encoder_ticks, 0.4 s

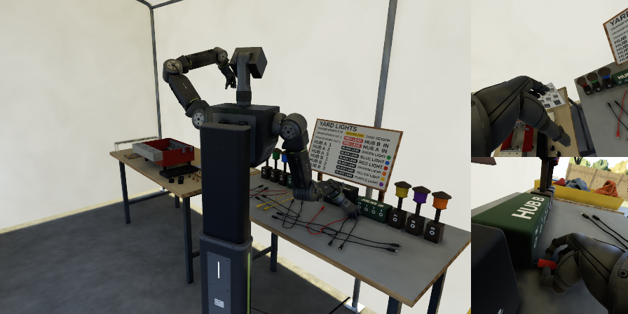R joints 11 8 6 69 -41 -78 134, 468 -434 819, 42 -28 -87, -55 -84 0, 3, tips 15 26 91, 20 45 93, 5 38 54, -8 35 48, -18 35 44. L joints -8 131 34 97 117 -70 29, 480 306 1446, 0 0 -100, -100 0 0, 81, tips 13 10 103, 18 -89 104, 3 -90 105, -11 -90 102, -24 -88 86. Torso joints 870. Base. Camera -1125 -606 1570, 84 46 -28, 48 -88 0
2174,2136,2117,2838,1587,1165,3575,3,15,26,91,20,45,93,5,38,54,-8,35,48,-18,35,44,1955,3538,2440,3151,3377,1249,2381,81,13,10,103,18,-89,104,3,-90,105,-11,-90,102,-24,-88,86,870,0,0,2048

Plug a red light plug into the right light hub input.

2158,2134,2121,2885,1590,1142,3552,0,14,30,89,16,40,90,5,38,53,-9,36,48,-18,35,43,1955,3538,2440,3152,3377,1249,2381,81,13,10,103,18,-89,104,3,-90,105,-11,-90,102,-24,-88,86,870,0,0,2048
